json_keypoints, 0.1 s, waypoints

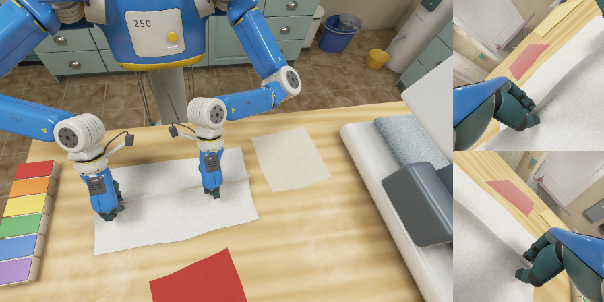R 582 -171 918, 3 1 -100, 100 -1 3, 7, tips 16 22 124, 21 44 123, 4 45 124. L 578 68 918, 3 0 -100, -100 1 -3, 6, tips 15 -29 125, 22 -50 125, 4 -50 125. Base. Camera 818 16 1532, -49 18 -85, 24 97 7
{"right": {"points": [578.1, -171.9, 1038.3, 567.9, -171.1, 917.9, 595.1, -171.4, 918.7], "thumb": [15.8, 22.3, 123.8], "index": [20.8, 43.6, 123.1], "middle": [3.8, 45.4, 124.2]}, "left": {"points": [574.4, 67.6, 1038.2, 564.8, 68.1, 917.9, 590.4, 67.8, 918.6], "thumb": [15.1, -29.1, 124.7], "index": [21.9, -49.6, 125.3], "middle": [4.1, -49.8, 125.0]}, "base": [0.0, 0.0, 0.000]}

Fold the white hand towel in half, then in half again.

{"right": {"points": [579.0, -172.2, 1036.7, 572.4, -171.6, 916.5, 592.4, -171.8, 917.1], "thumb": [15.8, 30.3, 122.8], "index": [20.0, 40.2, 121.5], "middle": [4.0, 43.7, 123.5]}, "left": {"points": [575.0, 67.9, 1035.4, 568.0, 68.5, 915.1, 588.0, 68.3, 915.7], "thumb": [15.9, -40.6, 122.1], "index": [20.6, -42.1, 122.3], "middle": [4.3, -46.6, 123.4]}, "base": [0.1, -0.1, 0.000]}
